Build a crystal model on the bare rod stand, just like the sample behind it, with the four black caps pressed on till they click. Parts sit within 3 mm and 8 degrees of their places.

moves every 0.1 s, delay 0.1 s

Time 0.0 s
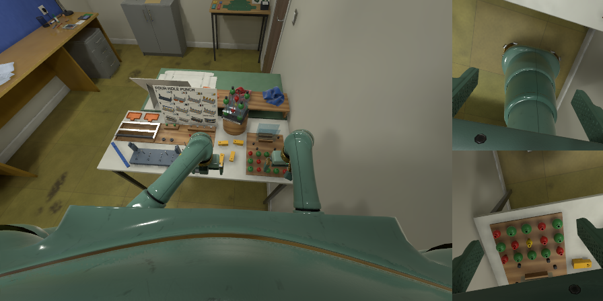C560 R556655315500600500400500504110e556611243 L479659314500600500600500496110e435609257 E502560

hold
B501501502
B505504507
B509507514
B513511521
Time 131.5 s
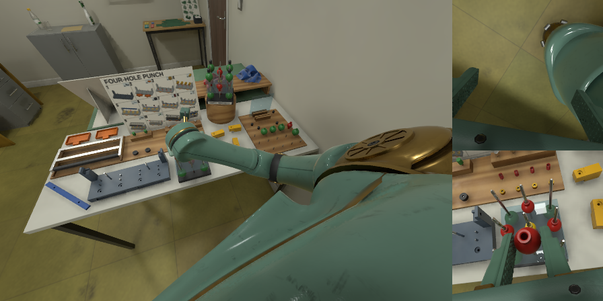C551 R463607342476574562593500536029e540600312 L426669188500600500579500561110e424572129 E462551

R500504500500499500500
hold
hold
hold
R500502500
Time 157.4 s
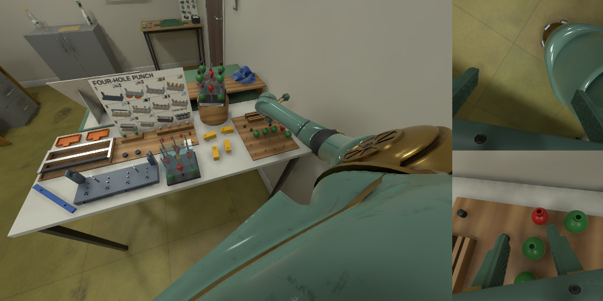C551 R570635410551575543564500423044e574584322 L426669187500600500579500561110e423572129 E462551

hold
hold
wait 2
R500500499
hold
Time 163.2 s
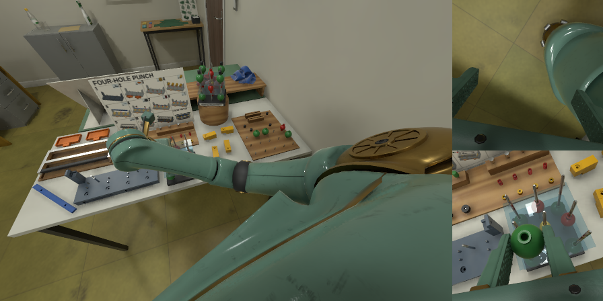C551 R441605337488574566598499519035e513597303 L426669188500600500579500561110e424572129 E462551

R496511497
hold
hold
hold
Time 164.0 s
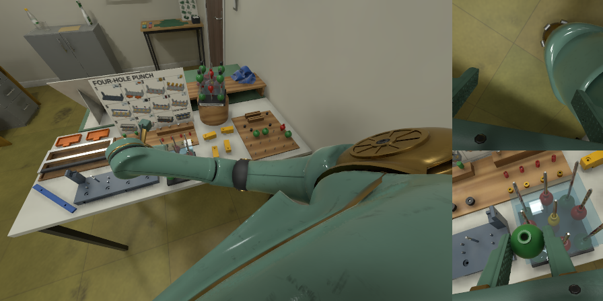C551 R439609335486574565598501521035e513596305 L426669188500600500579500561110e423572129 E462551

R500505500
R501505500
R501504500
hold
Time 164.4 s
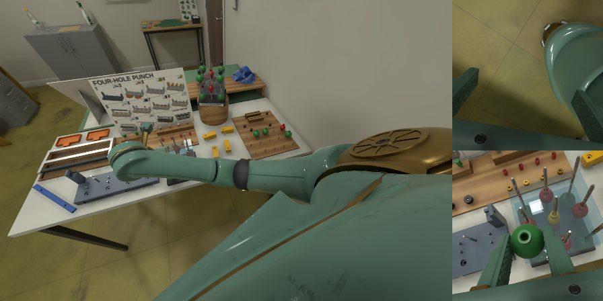C551 R439612335486574566598501521035e514597305 L426669188500600500579500561110e423572129 E462551

hold
R500501500
R500510499
R500519499
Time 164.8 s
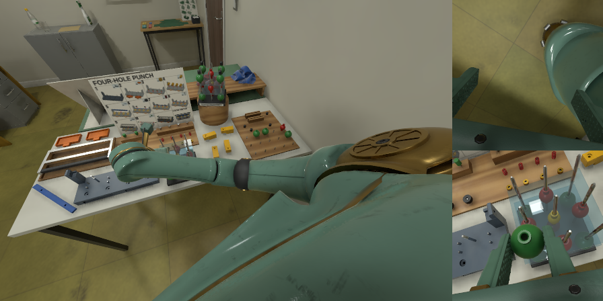C551 R439613335486574565598501521035e514597305 L426669188500600500579500561110e423572129 E462551

R500523499
R500521499
R500516500
R500512500500500500515
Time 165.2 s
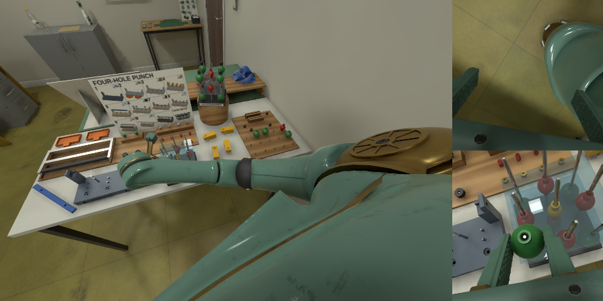C551 R439622335486574566598500520035e516597306 L426669188500600500579500561110e423572129 E462551

hold
R501502499
hold
hold
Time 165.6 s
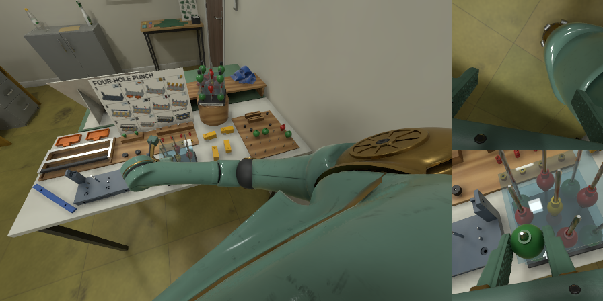C551 R439624335486574566598500520035e517597307 L426669188500600500579500561110e423572129 E462551

hold
R500499500
hold
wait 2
R500485500
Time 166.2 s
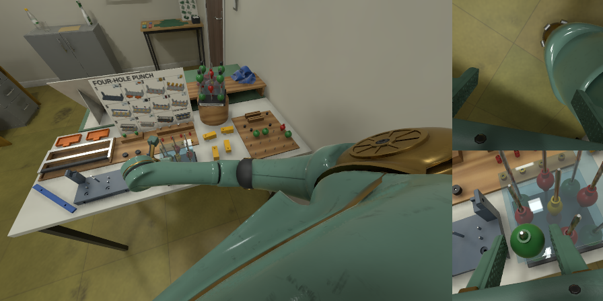C551 R439624335486574566598500520050e517597307 L426669188500600500579500561110e423572129 E462551

R500470500
R500457499e489496497
R502451501e485496494
R511455508500502500500
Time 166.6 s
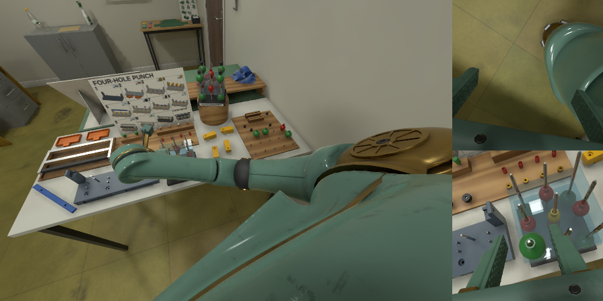C551 R439611335486574565598501521050e515597306 L426669188500600500579500561110e423572129 E462551

R522467515500505500503
R533488522500508499500
R540506527500510499495
R544516530501511500500
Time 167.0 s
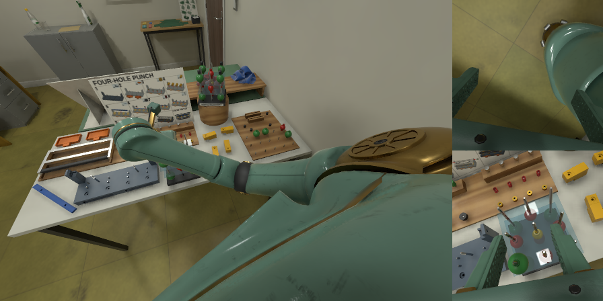C551 R450600342491575566599500513049e514598303 L426669188500600500579500561110e423572129 E462551

R545518529501510500500
R545517529500510499500
R545517528500510500500e537502513
R545517528500510500500e538499513
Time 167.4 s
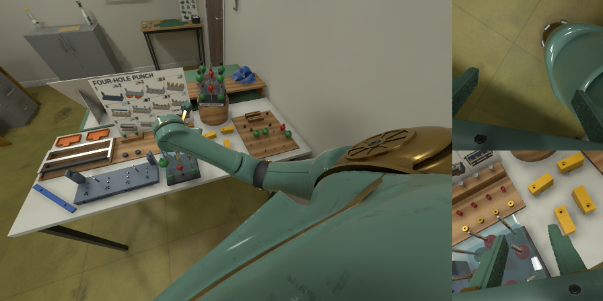C551 R469608355501574567600500498048e529601307 L426669188500600500579500561110e423572129 E462551

R545517529500510500497e537497511
R544516528500510499500e535495510
R544516528500510499500
R544516528500510500500
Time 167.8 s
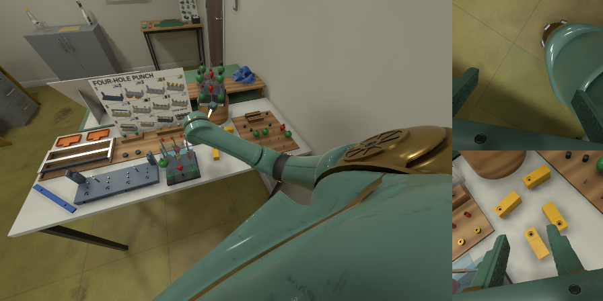C551 R488615367511574566599500483045e545600312 L426669188500600500579500561110e423572129 E462551

R544516528500510500500
R544516527500510500500
R545517528500510500500
R544516528500510500500
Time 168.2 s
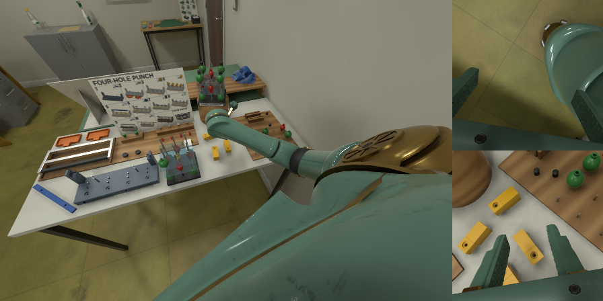C551 R507623379521574563595500468045e559597315 L426669188500600500579500561110e423572129 E462551

R543516528500510500500
R544516527500510500500
R543516527500510500500
R542516527500510500500
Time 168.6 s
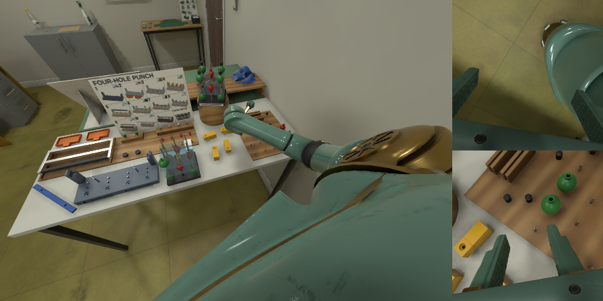C551 R526630391530574559589500454045e569592318 L426669188500600500579500561110e423572129 E462551

R540515526500509500500
R531511520500506500500
R521507514501504500500
R510503506501502500500
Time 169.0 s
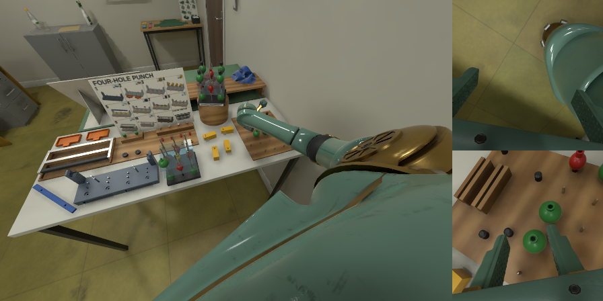C551 R542636401537575555583500444045e572588320 L426669188500600500579500561110e423572129 E462551

R503500501500501500500
hold
hold
R499509500
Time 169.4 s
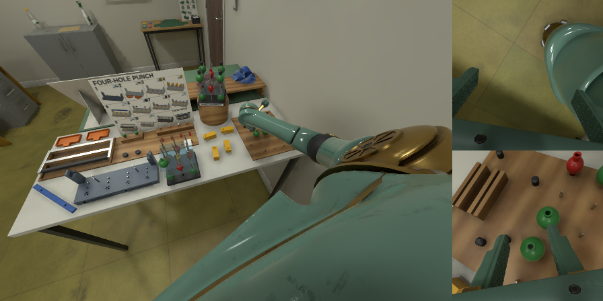C551 R543637402538574555582500443045e573587321 L426669188500600500579500561110e423572129 E462551

R499519500
R499526500
R499528499
R499524499
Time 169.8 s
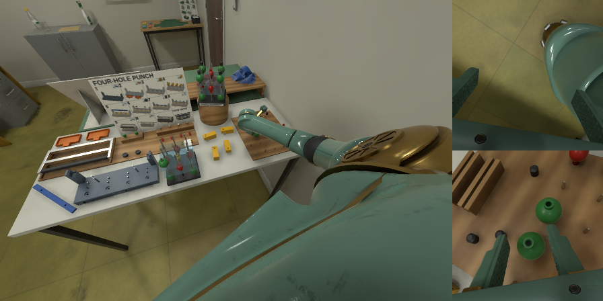C551 R543645402538574555582500443045e571589320 L426669188500600500579500561110e423572129 E462551

R499517499
R500509500
hold
R500501500
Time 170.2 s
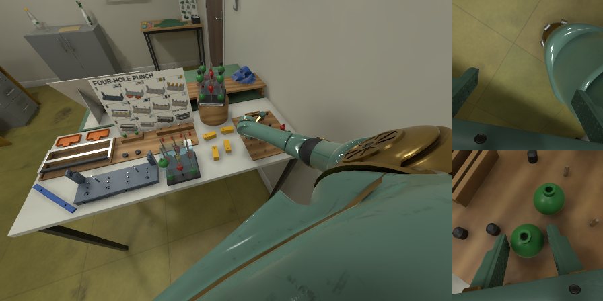C551 R543652402538574555582500443045e568590320 L426669188500600500579500561110e423572129 E462551

R500500499500500500482
hold
hold
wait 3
R500484500
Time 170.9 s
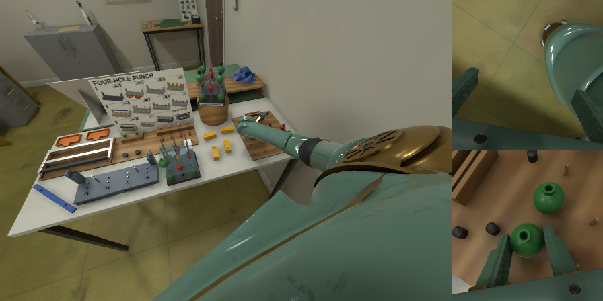C551 R543652402538574555582500443037e568591320 L426669188500600500579500561110e423572129 E462551

R498469499
R490459496500498500500
R480458492500496500500
R467466487500495500500
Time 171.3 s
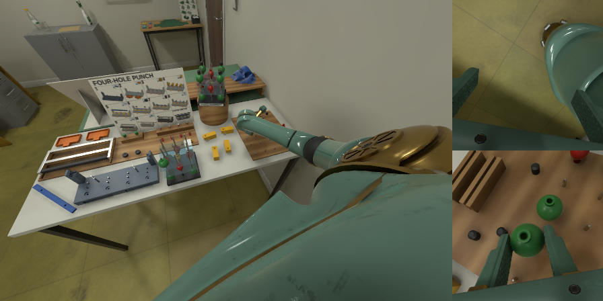C551 R541641401537574555583500444037e571589320 L426669188500600500579500561110e423572129 E462551

R456476483500493500500
R451481481500492499500
R450482480500492500500
R449483480500492500500
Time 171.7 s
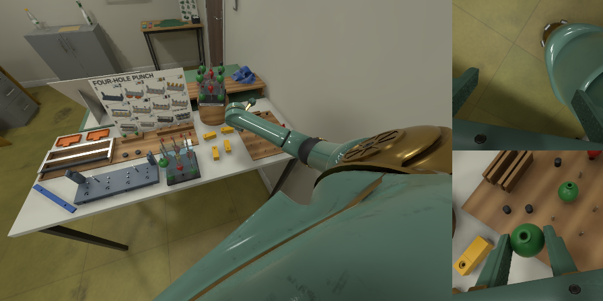C551 R524629394532574559588500452037e565591320 L426669188500600500579500561110e423572129 E462551

R449482481500491500500
R449482481500491500500
R450482481500492500500
R450482480500492500500
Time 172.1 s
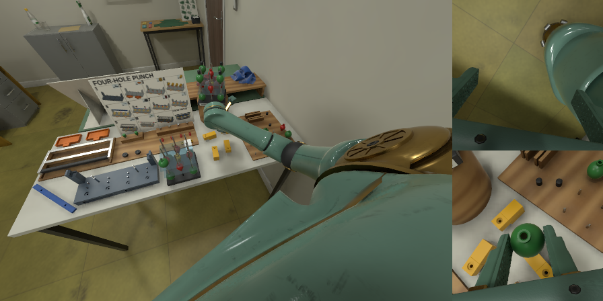C551 R502622386524574562593500464037e552595319 L426669188500600500579500561110e423572129 E462551

R450481480500491500500
R451482480500491500500
R451483480500492500500
R452482480500492500500
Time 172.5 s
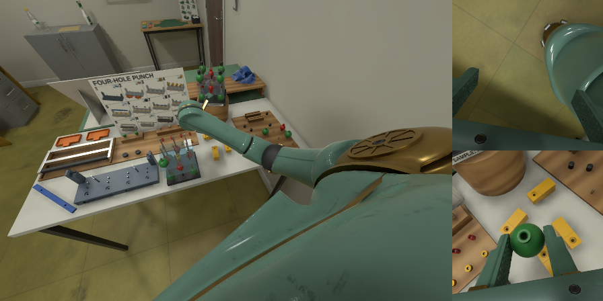C551 R480614378516575565597500476037e536595318 L426669188500600500579500561110e423572129 E462551

R450481480500491501500
R451482480500492501500
R450482479500492501500e465485498
R450481480501491500500
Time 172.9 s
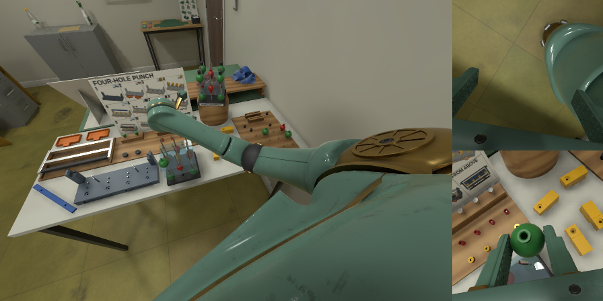C551 R459606369508575566599500488037e519592315 L426669188500600500579500561110e423572129 E462551

R451483481500491500500
R455495482500492501500
R462508485500493501500
R478518491
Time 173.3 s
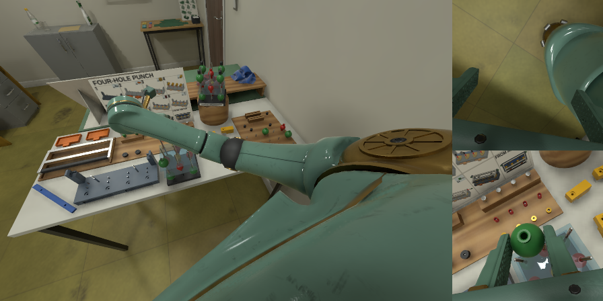C551 R438601361500574567600500500037e505583314 L426669188500600500579500561110e423572129 E462551

R492520496
R500514500
hold
hold
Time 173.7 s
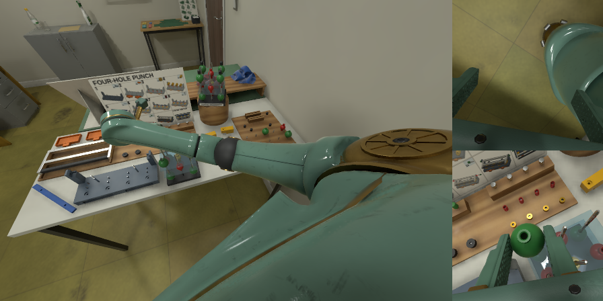C551 R432607359498574567600500503037e503582313 L426669188500600500579500561110e423572129 E462551

hold
R500501500
R500504500
R500505499
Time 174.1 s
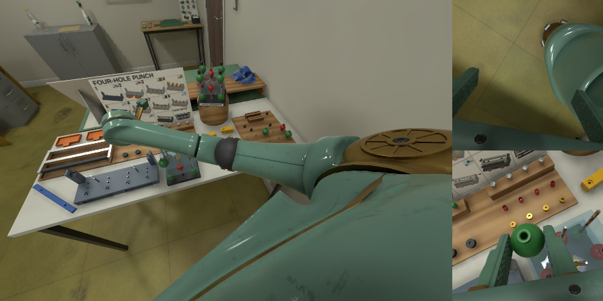C551 R432608359498574567600500503037e503583313 L426669188500600500579500561110e423572129 E462551

R500505499
R500505500
R501506500
R501504500
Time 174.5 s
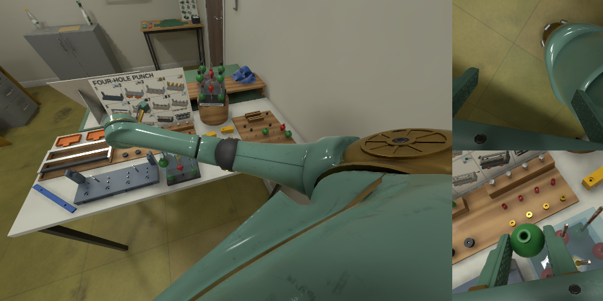C551 R432611359498574567600500503037e503583313 L426669188500600500579500561110e423572129 E462551

R500502500
hold
hold
R500509499
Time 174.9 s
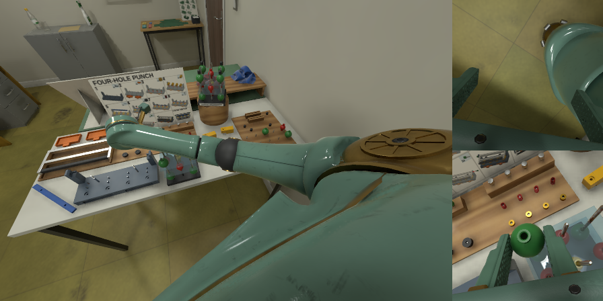C551 R432612359498574567600500503037e504583313 L426669188500600500579500561110e423572129 E462551

R500519500
R500523500
R500521499
R500517499
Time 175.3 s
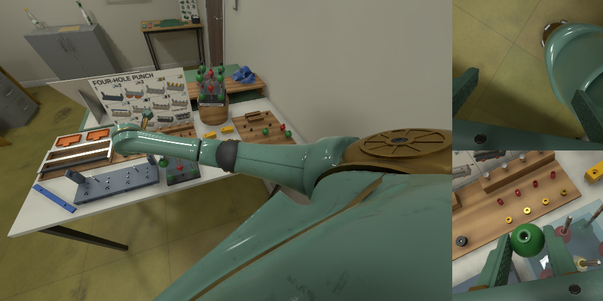C551 R432619359498574567600500503037e504584312 L426669188500600500579500561110e423572129 E462551

R500511500500499500514
R500506500500499500513
hold
hold
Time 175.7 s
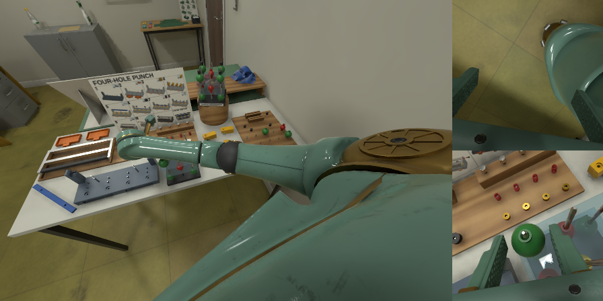C551 R432624359497574567600500504050e505585312 L426669188500600500579500561110e423572129 E462551

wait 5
R500499500
hold
hold
hold
R500485500
R501469500
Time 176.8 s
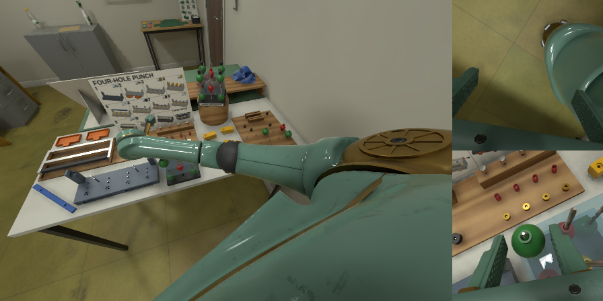C551 R432623359497574567600500504050e505585312 L426669188500600500579500561110e423572129 E462551

R506459502500501500500
R514459505500503500503
R530476512500507500500
R545497518500509499493
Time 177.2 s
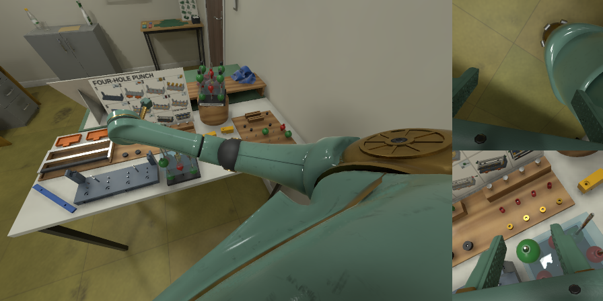C551 R436606360498574567600501501053e505584313 L426669188500600500579500561110e423572129 E462551

R552508520500510499500e532516507
R552510520500511500500
R553511520501511500500
R553512520500511499497
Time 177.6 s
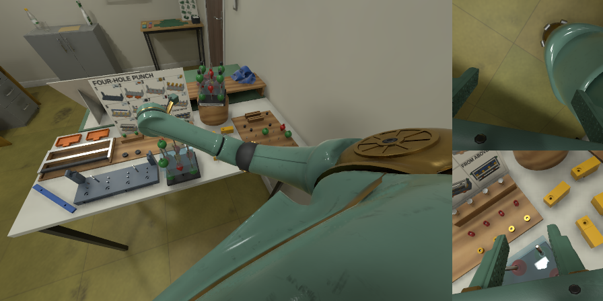C551 R457609369508575566599501487046e517590316 L426669188500600500579500561110e423572129 E462551

R553512521500511499500
R552511520500511499500
R552511519500511499500
R553511519500510500497
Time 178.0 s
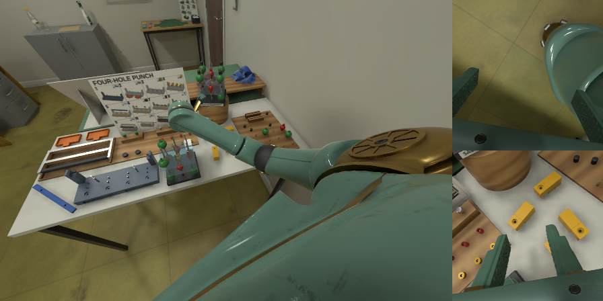C551 R480614377519574564596501471043e532595317 L426669188500600500579500561110e423572129 E462551

R552510520500510500500e535500505
R552510520500511500500e533497505
R551510518500511499500
R551510518500510499500
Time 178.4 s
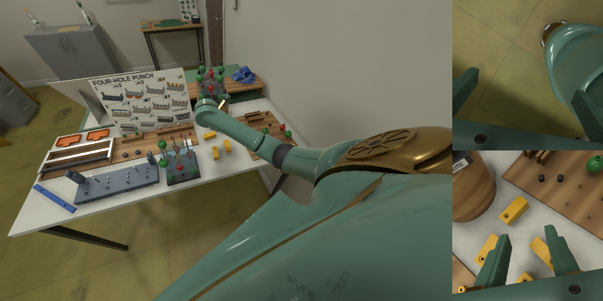C551 R502619385528574560590501457040e547595319 L426669188500600500579500561110e423572129 E462551

R551510518500510500500
R551510518500510500503
R551509519500510500500
R551509519500510500496
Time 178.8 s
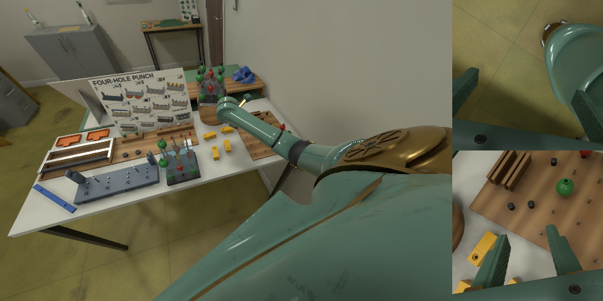C551 R524624393537574555583500444043e559593319 L426669188500600500579500561110e423572129 E462551

R551510518500510500500
R551511518500510500500
R551511518500510500500
R550510518500510500500
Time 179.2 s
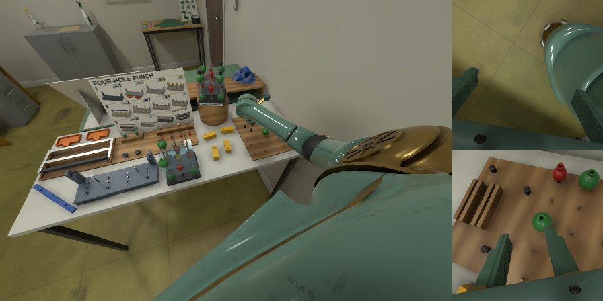C551 R546629401545575549573500432039e569589321 L426669188500600500579500561110e423572129 E462551

R550510519500510500500
R549510519500510500500
R548510518501510500500
R546509517501509500500
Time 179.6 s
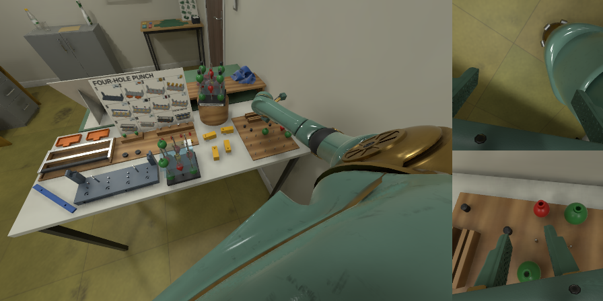C551 R568633409552575541562500421039e574584323 L426669188500600500579500561110e423572129 E462551

R537507513500507500500
R525504509500505500500
R512502504
hold
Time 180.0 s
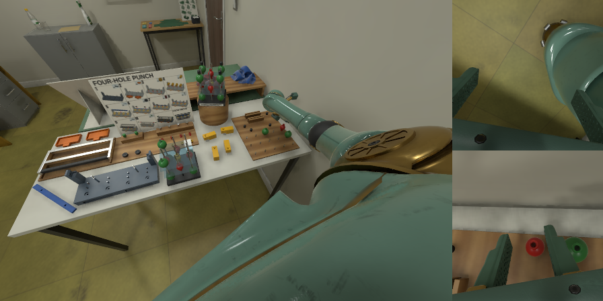C551 R583636414556575536554500416039e572580327 L426669188500600500579500561110e423572129 E462551

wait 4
R499500500
hold
hold
hold
